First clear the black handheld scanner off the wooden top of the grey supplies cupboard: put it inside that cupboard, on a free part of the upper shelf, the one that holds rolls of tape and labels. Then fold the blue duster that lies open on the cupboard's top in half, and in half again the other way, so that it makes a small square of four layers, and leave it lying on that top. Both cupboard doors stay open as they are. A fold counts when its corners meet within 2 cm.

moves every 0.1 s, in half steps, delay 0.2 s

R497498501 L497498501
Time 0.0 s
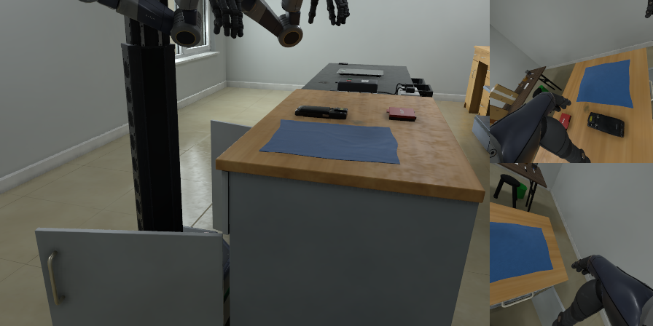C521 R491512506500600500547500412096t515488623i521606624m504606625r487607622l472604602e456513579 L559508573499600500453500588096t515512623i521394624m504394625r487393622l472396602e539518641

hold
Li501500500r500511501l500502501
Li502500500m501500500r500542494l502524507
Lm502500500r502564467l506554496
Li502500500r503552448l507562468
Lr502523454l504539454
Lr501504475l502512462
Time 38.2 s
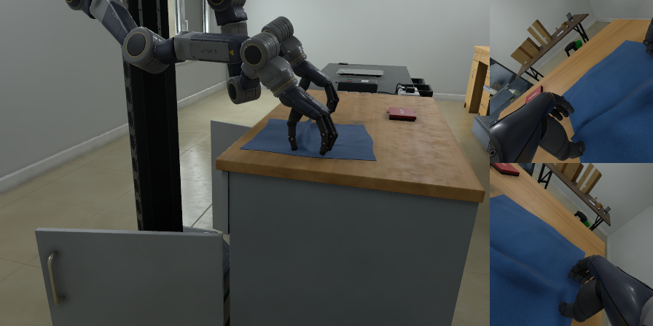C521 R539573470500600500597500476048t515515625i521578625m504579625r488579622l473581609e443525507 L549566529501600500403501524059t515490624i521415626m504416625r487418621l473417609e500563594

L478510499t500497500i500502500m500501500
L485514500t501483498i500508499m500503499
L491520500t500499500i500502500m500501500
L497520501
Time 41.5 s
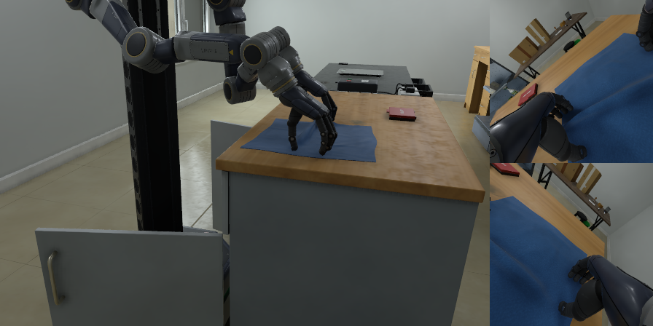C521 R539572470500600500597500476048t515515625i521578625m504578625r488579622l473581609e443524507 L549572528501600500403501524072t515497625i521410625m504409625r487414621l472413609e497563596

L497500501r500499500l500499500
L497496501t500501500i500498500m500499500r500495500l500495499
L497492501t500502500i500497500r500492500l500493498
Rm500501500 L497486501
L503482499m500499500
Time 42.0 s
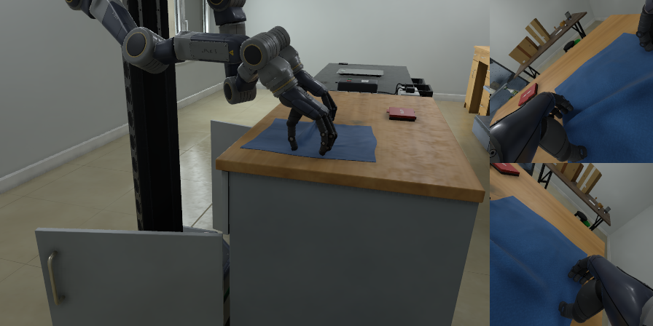C521 R539573470500600500597500476048t515515624i521578625m504578625r488579622l473581609e443525507 L549572528501600500403501524073t515497625i521409625m504409625r487411621l472409608e497563596

L507482499
L514488498
L521494497
L523498497
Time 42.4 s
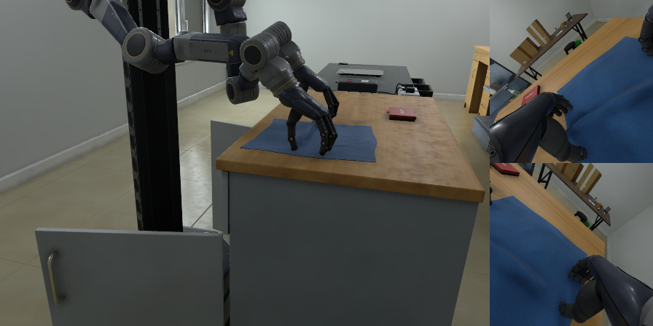C521 R539573470500600500597500476048t515515624i521578625m504578625r488579622l473581609e442525507 L551569527501600500403501524075t515499625i521408625m504408625r487407621l472406607e500562594

Rm500500501 L522498499
L513498500
hold
Rt499501501
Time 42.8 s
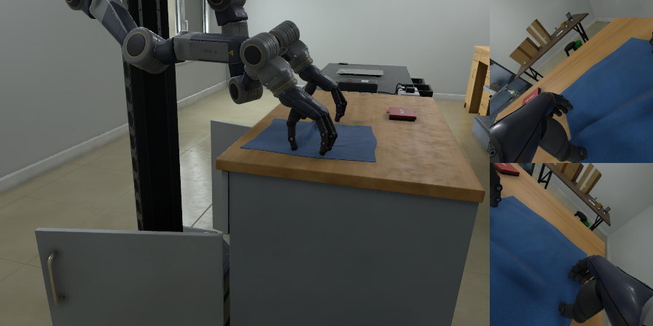C521 R539573470500600500597499476048t515515624i521578625m504578625r488579622l473581609e442525507 L555568527501600500403501524075t515499625i521408625m504408625r487407621l472406607e502562592

hold
L497500501
Rm500501500 L497508501
L496514498
L496514498
Rt500500499 L497512501
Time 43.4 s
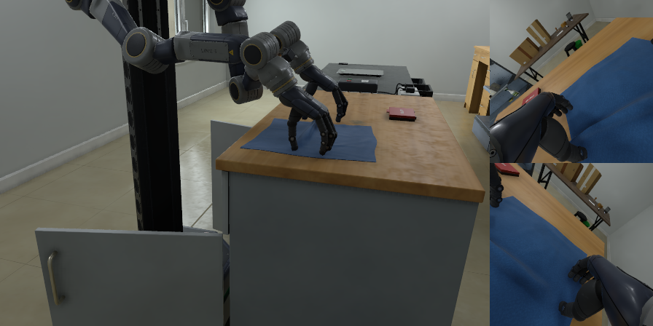C521 R539572470500600500597500476048t515516625i521578625m504578626r488579622l473581609e443525507 L555570527501600500403501524075t515499625i521408625m504408625r487407621l472406607e501562593

L497510501
Rm499501499 L497506501
L497502501
hold
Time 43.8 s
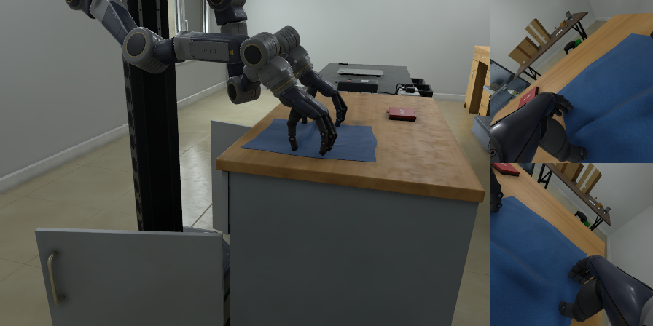C521 R539573470500600500597500476048t515515624i521578625m504578625r488579622l473581609e442525507 L555572527501600500403501524075t515499625i521408625m504408625r487407621l472406607e500562594

Rm500499500
hold
Lt500497500i500504500m500504500r500505500l500509502
Lt500489500i500511500m500512500r500512500l500511502
Li500511500m500512500r500512500
Lt500489500i500509500m500510500r500505500l500506500
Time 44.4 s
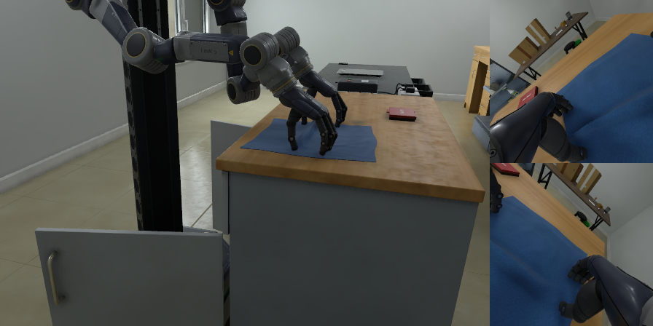C521 R539573470501600500597499476048t515515624i521578625m503578625r488579622l473581609e442525507 L555572527501600500403501524073t515498625i521410625m504409625r487410621l472411609e500562594

Rt500500501 Lt501497500r500504500l500503500
Lt501497500
Lt501497500
Lt501499500i500501500r500505500l500504500
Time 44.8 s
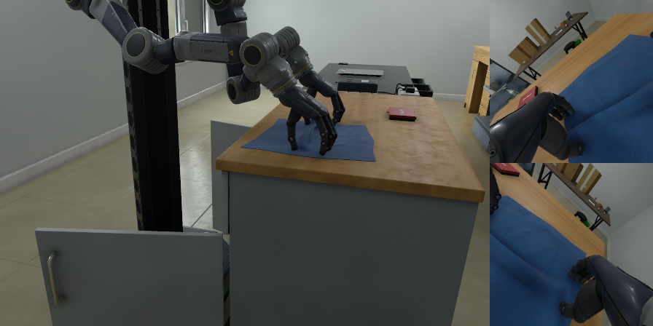C521 R539573470501600500597499476048t515515624i521578625m503578625r488579622l473581609e442525507 L555572527501600500403501524052t514489625i521421626m504421625r487419621l472419609e500562594

Rt500499500 Lt501494500i500504500m500502500r500506500l500506500
Lt501493500i500505500m500503500r500506500
Ll500503500
Lt500494499i500504499m500503499r500504500l500503500
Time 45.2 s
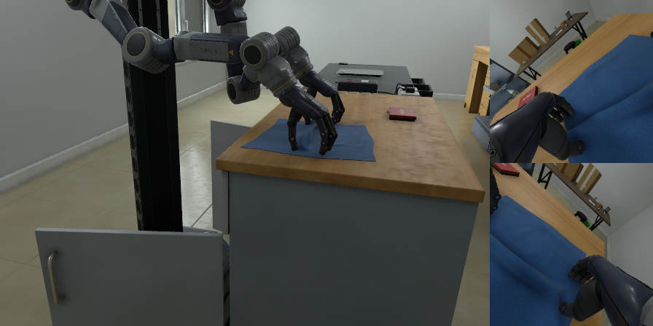C521 R539573470500600500597500476047t515516625i521578625m503578625r488579622l473581609e443525507 L555572527501600500403501524048t515486624i521423626m504422625r487425621l472424609e500562594

Li500504500m500503500r500504500l500504500
Lt500498500m500503500r500504500l500504500
Rt500499499 Lt500501500r500503500l500503500
Lt500501500m500502500r500503500l500503500
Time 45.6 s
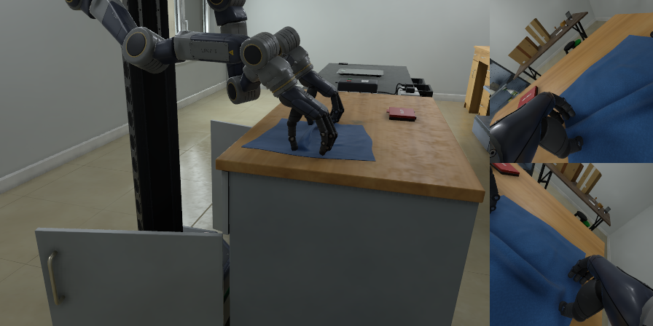C521 R539573470500600500597500476048t515515625i521578625m503578625r488579622l473581609e443525507 L555572527501600500403501524038t515480624i521428625m504426625r487430621l472428609e500562594

Lm500502500
Rt500499500
Lt500507502i500493502m500493502r500492502l500492501
Lt500520502i500482502m500479502r500479502l498478499
Lt500526500i500470499m500475501r500470501l497470495
Rt500500501 Lt500525497i500475497m500473498l500479495
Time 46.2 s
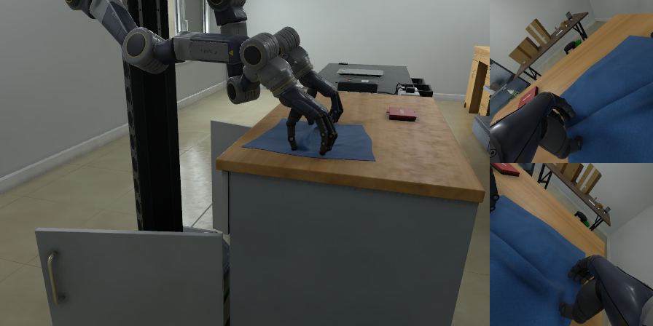C521 R539573470501600500597499476048t515515624i521578625m503578625r488579622l473581609e442525507 L555572527502600500403502524043t515484625i521426627m504425626r487429623l472427610e500562594

Lt500519496i500483497m500478497r500482498l503489496
Lt500510498i500494499m500483497r500489498l503495498
Lt500501500m500490498l501496498
Lt500496501m500499500
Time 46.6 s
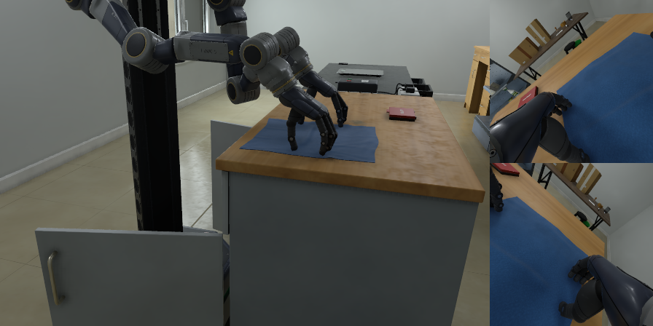C521 R539573470500600500597500476048t515515625i521578625m503578625r488579622l473581609e443525507 L555573527501600500403501524096t515513623i521396624m504394625r487400623l472400605e500563594

Lm500506501
Lt500495502i500502501m500507502r500505500l500502501
Lt500488503i500507502m500509502r500508500l500505503
Lt500488503i500507502m500507501
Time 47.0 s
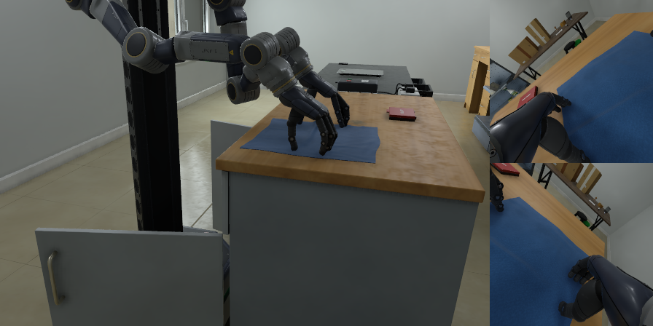C521 R539573470500600500597500476048t515515625i521578625m503578625r488579622l473581609e443525507 L555573527501600500403501524096t515511623i521396625m504392624r487395622l472397603e500563594

Lt500492502i500504501
Lt500498501m500502500
Lt500501500i500499500r500501500
Lt500502500
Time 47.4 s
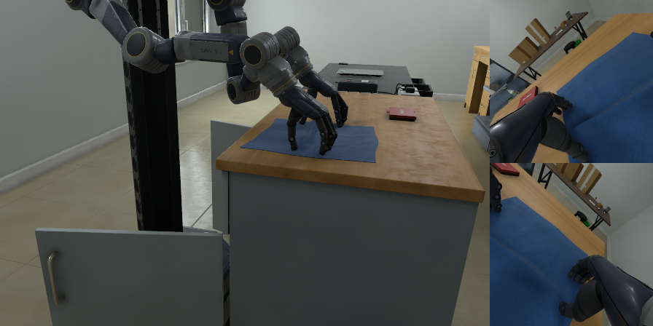C521 R539573470500600500597500476048t515515625i521578625m503578625r488579622l473581609e443525507 L555572527501600500403501524087t515503626i521402627m504399625r487403621l472403606e500562594

Li500498500m500499500
Rt500500499 Lt500502500
Lt501502500
hold
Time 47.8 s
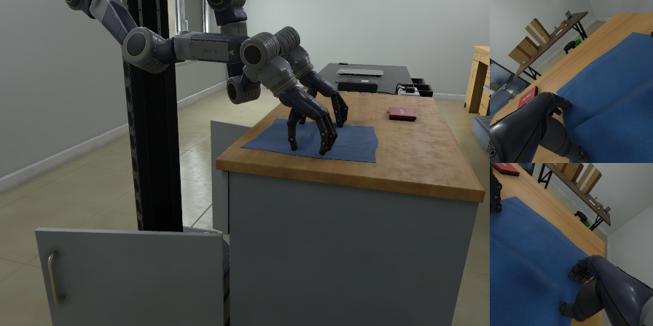C521 R539573470500600500597500476048t515515624i521578625m503578625r488579622l473581609e443525507 L555572527501600500403501524090t514505625i521402626m504399625r487403621l472404606e500562594

Li500498499
Lt500501500
hold
Rt500501501
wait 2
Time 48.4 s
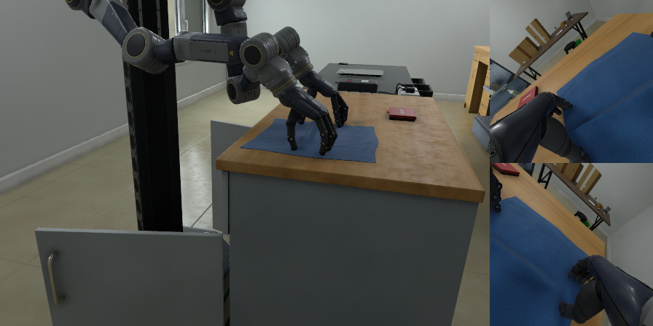C521 R539573470500600500597499476048t515515624i521578625m503578625r488579622l473581609e442525507 L555572527501600500403501524091t515507625i521403627m504398625r487403621l472404606e500562594

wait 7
L498496499
L498490499
L497482501
L497478501t500503499i500492498m500497500r500493500l500493497
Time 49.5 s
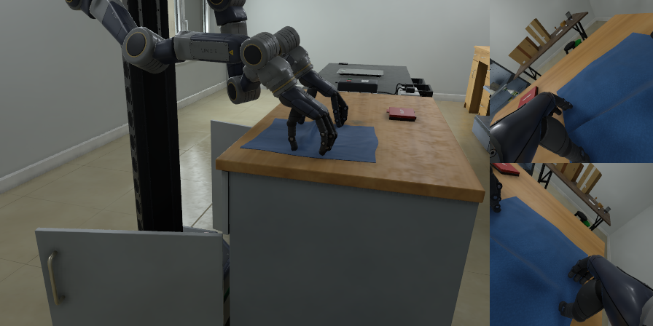C521 R539573470500600500597500476048t515515625i521578625m503578625r488579622l473581609e443525507 L555572527501600500403501524091t515507625i521404627m504398625r487403621l472404606e500562593

L497486501
Rt500501499 Lr500493500
hold
hold
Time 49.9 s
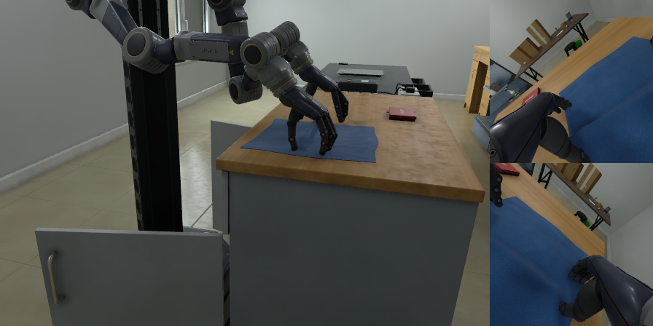C521 R539573470500600500597500476048t515515625i521578625m503578625r488579622l473581609e443525507 L555569527501600500403501524096t515510624i521397625m504396625r487396622l472397603e502562592

hold
Lt500497501i500501500m500501500r500502500
L500498500t500487501i500509500m500510500r500510500l500506503
Rt500500501 Lt500486501i500510500m500512500r500512500l500507504
Lt500489500i501508499m500511500r500512500
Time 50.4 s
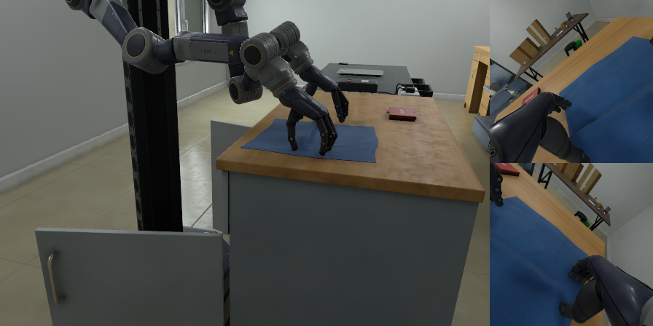C521 R539573470500600500597499476047t515516624i521578625m503578625r488579622l473581609e442525507 L555569527501600500403501524092t515506625i520400626m504398626r487398622l472398603e502562592

Lt500492499i501509499m500512500r500512500l500506503
Lt500489500i500512500m500512500r500512500l500509503
Rt500499500 Lt500487500i500513500m500512500r500512500l500511502
Lt500488500i500513500m500512500r500512500l500511501
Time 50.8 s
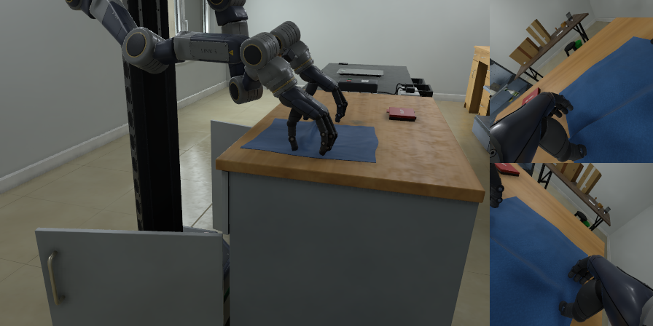C521 R539573470500600500597500476047t515516625i521578625m503578625r488579622l473581609e442525507 L555569527501600500403501524062t515492624i521414625m504414626r487415622l472407608e502562592

Lt500499500i500501500m500501500r500505500l500509500
Lt501490498i500506499m500503499r500505500l500509500
Lt500498500i500503500m500504500l500504500
Lt500497500m500505500l500504500
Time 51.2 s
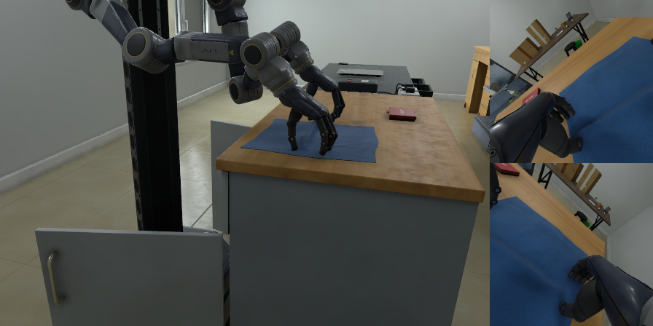C521 R539573470500600500597500476047t515516624i521578625m503578625r488579622l473581609e443525507 L555569527501600500403501524045t515482624i521423625m504422625r487424622l472421609e502562592

Lt500497500i500502500m500501500
Lt501482496i500509498m500504498
Lt500501500i500500501m500501500
Li500498501
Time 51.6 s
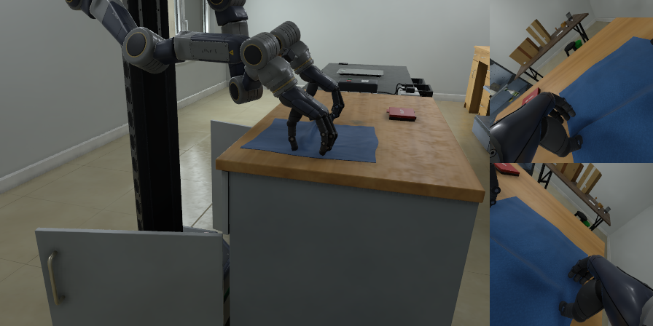C521 R539573470500600500597500476047t515516624i521578625m503578625r488579622l473581609e443525507 L555569527501600500403501524031t515474624i521429625m504426625r487427622l472425609e502562592

Rt500499500 Lt499510502
L500498500
hold
hold
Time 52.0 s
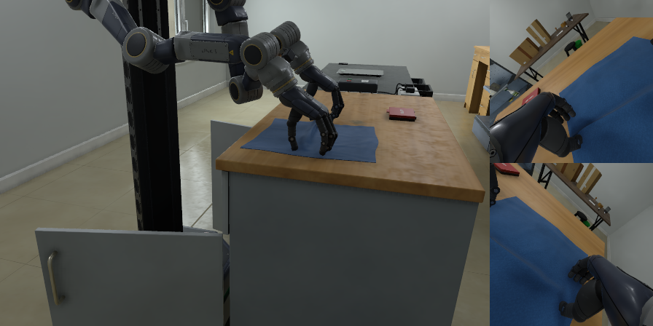C521 R539573470500600500597500476048t515516624i521578625m503578625r488579622l473581609e443525507 L555569527501600500403501524036t515479624i521427626m504427625r487427622l472425609e502562592

hold
L500498500
Rt500498500
hold
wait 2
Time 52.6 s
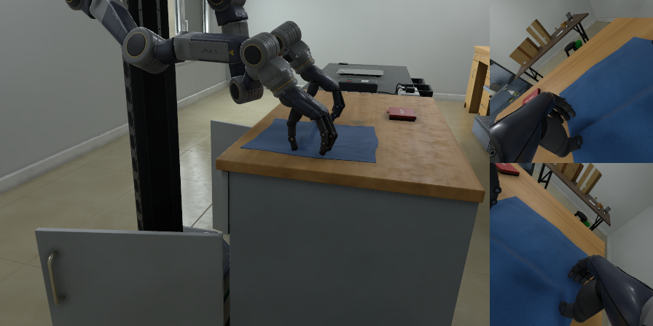C521 R539573470500600500597500476048t515515624i521578625m503578625r488579622l473581609e443525507 L556569527501600500403501524036t515479624i521427626m504427625r487427622l472425609e502562592

L500498500
hold
Rt501500501
Le510498502
hold
L500500500
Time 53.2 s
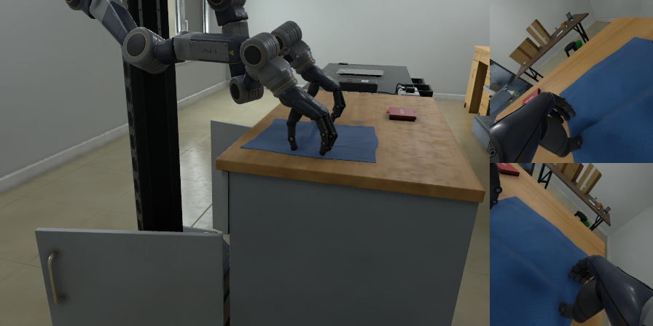C521 R539573470500600500597500476048t515515625i521578625m503578625r488579622l473581609e442525507 L556569526501600500403501524036t515479624i521427626m504427625r487427622l472425609e503562592

hold
hold
Rt500500499 L497506501
L497512501
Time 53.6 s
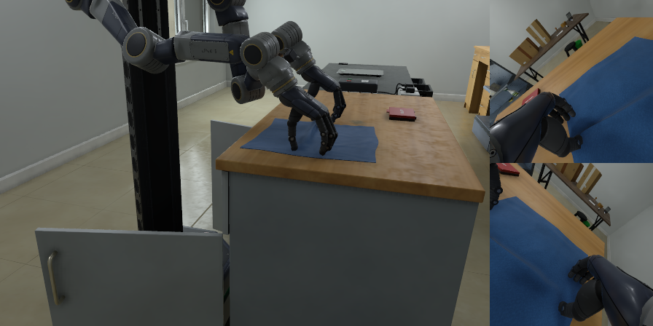C521 R539573470500600500597500476048t515515625i521578625m503578625r488579622l473581609e443525507 L556569526501600500403501524036t515479624i521427626m504427625r487427622l472425609e503562592

L497514501
L497512501
L497508501
L497506501
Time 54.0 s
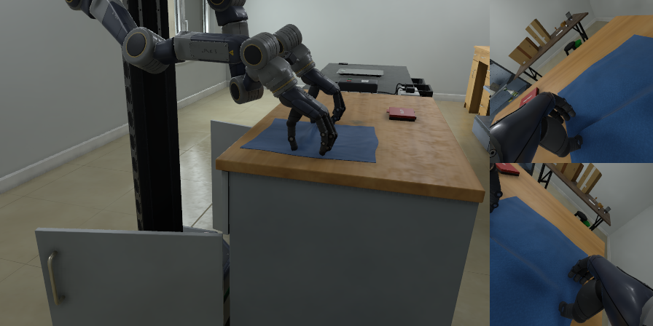C521 R539573470500600500597500476048t515515624i521578625m503578625r488579622l473581609e442525507 L556571526501600500403501524036t515479624i521427626m504427625r487427622l472425609e502562594

hold
hold
Rt500505500i500495500m501496500r500495500l500495500 Lt500494500i500506500m500505500r500505500l500505500
hold
